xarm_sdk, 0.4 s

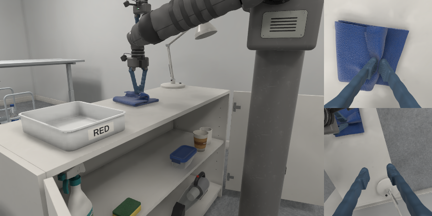R 654 -269 1096, 0 0 -100, 93 -37 0, 40. L 582 -75 832, 0 0 -100, -38 -92 0, 4. Camera 84 878 1035, 36 -90 -26, -93 -37 0
right.set_servo_cartesian([654.1, -268.8, 1095.9, -179.9, 0.0, 68.1])
right.set_gripper_position(272)
left.set_servo_cartesian([582.4, -75.0, 831.9, 179.8, 0.1, -22.4])
left.set_gripper_position(27)

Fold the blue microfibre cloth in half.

right.set_servo_cartesian([654.1, -268.9, 1095.9, -179.9, 0.0, 68.1])
left.set_servo_cartesian([578.4, -83.8, 818.5, 179.8, -0.1, -22.3])
left.set_gripper_position(0)
